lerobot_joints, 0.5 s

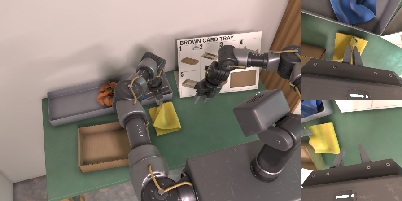R joints 88 19 -97 86 -66 0 -27, 580 -83 112, 9 26 -96, 7 -96 -25, 41. L joints 88 6 -104 51 -70 13 -38, 648 97 82, 1 -15 -99, 7 -99 15, 6. Torso joints 800. Base. Camera -175 339 1203, 59 -14 -79, -26 -96 -2
{"right_j1.pos": 88.0, "right_j2.pos": 19.4, "right_j3.pos": -96.9, "right_j4.pos": 86.4, "right_j5.pos": -66.4, "right_j6.pos": -0.4, "right_j7.pos": -26.6, "right_grip.pos": 37, "left_j1.pos": 87.6, "left_j2.pos": 5.7, "left_j3.pos": -104.3, "left_j4.pos": 51.3, "left_j5.pos": -69.9, "left_j6.pos": 12.5, "left_j7.pos": -38.0, "left_grip.pos": 6, "t1.pos": 800.3, "forward.pos": 0.0, "left.pos": 0.0, "turn_left.pos": 0.0}

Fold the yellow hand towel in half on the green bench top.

{"right_j1.pos": 87.9, "right_j2.pos": 19.3, "right_j3.pos": -97.0, "right_j4.pos": 86.3, "right_j5.pos": -66.4, "right_j6.pos": -0.4, "right_j7.pos": -26.6, "right_grip.pos": 37, "left_j1.pos": 87.5, "left_j2.pos": 4.6, "left_j3.pos": -104.7, "left_j4.pos": 49.8, "left_j5.pos": -69.9, "left_j6.pos": 13.0, "left_j7.pos": -38.2, "left_grip.pos": 5, "t1.pos": 800.2, "forward.pos": 0.0, "left.pos": 0.0, "turn_left.pos": 0.0}
